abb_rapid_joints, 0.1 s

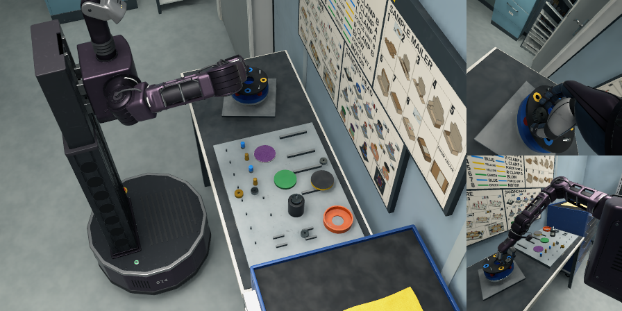R joints 109 18 -130 104 -93 18 -160, 464 59 120, 0 0 -100, 36 93 0, 36, tips 13 15 104, 20 64 105, 5 64 105, -8 34 55, -18 33 50. Torso joints 592. Base. Camera 129 -1400 1577, 12 61 -78, 96 -28 -7
MoveAbsJ [108.9,18.1,-129.7,104.3,-92.8,17.8,-160.2], vmax, fine, tool0;
g_MoveTo 36.2;
Set_thumb [12.8,15.0,104.2];
Set_index [20.4,63.8,105.0];
Set_middle [4.9,63.8,105.1];
Set_ring [-7.9,33.8,55.0];
Set_little [-17.7,32.9,50.2];
Set_torso [592.0];
Set_base [0.0,0.0,0.0];

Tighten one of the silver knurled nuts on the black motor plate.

MoveAbsJ [108.4,19.0,-128.4,104.4,-91.6,19.2,-162.3], vmax, fine, tool0;
Set_thumb [12.7,14.5,104.2];
Set_index [20.5,63.3,105.1];
Set_middle [4.9,63.7,105.2];
Set_ring [-7.9,33.6,54.6];
Set_little [-17.7,33.2,50.0];
Set_torso [588.9];
Set_base [-0.1,-0.2,0.0];
